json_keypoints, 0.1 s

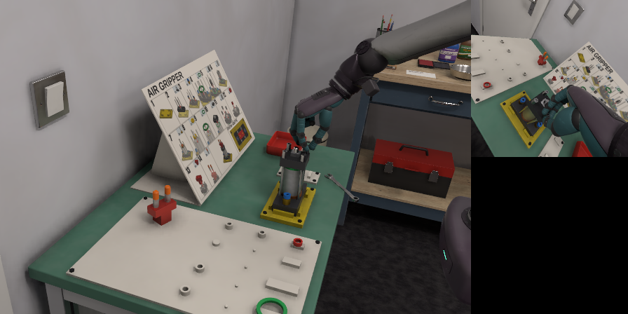R 469 -63 152, -1 -1 -100, 92 38 -1, 0, tips 15 39 124, 24 54 125, 6 55 124, -10 43 56, -22 42 51. Base. Camera 344 881 588, 27 -85 -46, -94 -33 6
{"arm": {"points": [469.9, -62.0, 272.3, 459.9, -66.6, 152.4, 478.8, -58.7, 152.2], "thumb": [15.1, 38.9, 123.5], "index": [23.8, 54.1, 125.0], "middle": [5.7, 54.7, 124.4], "ring": [-10.1, 42.9, 55.7], "little": [-22.0, 41.9, 50.8]}, "base": [0.0, 0.0, 0.000]}

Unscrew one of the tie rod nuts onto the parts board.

{"arm": {"points": [470.8, -62.7, 272.2, 463.8, -70.2, 152.2, 477.2, -55.3, 152.2], "thumb": [15.1, 48.9, 120.5], "index": [22.5, 49.2, 123.2], "middle": [6.1, 53.0, 123.8], "ring": [-10.4, 42.4, 55.8], "little": [-21.3, 41.2, 50.6]}, "base": [0.0, -0.1, 0.000]}
